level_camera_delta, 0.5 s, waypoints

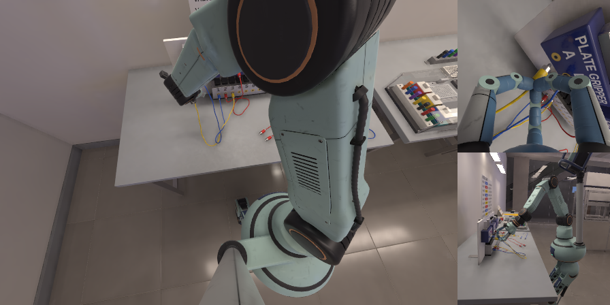R -155 498 492, -12 71 69, 84 -30 46, 0, tips 0 -8 133, 7 3 130, -6 7 134. Base. Head -9 68. Camera 661, 0 93 37, 100 0 0

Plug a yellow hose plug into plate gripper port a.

R500502512494505499499t500506496i498499499m507493494 B500500500
